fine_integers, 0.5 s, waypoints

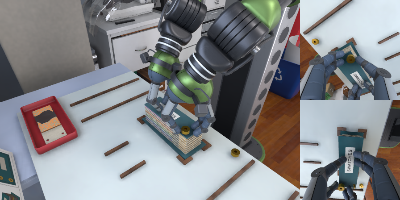R 462 117 94, 0 0 -100, -98 -18 0, 15, tips 0 -17 144, 12 16 146, -12 16 146. L 479 222 96, -1 0 -100, 82 -58 -1, 27, tips 0 22 146, 12 -22 146, -12 -21 146. Base. Camera 749 465 446, -46 -66 -60, -81 59 -3
46182,11668,9413,-24079,20101,-18,1541,0,-1663,14428,1151,1582,14562,-1152,1594,14575,47913,22232,9599,-27844,-14442,99,2685,0,2243,14565,1151,-2181,14633,-1152,-2124,14639,0,0,0

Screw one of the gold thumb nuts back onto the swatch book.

46128,11592,9113,-24147,20143,52,1788,0,-1730,14441,1151,1708,14623,-1152,1686,14635,47970,22139,9640,-25366,-18508,-10,2688,0,2235,14569,1152,-2249,14631,-1152,-2192,14633,31,-41,-6
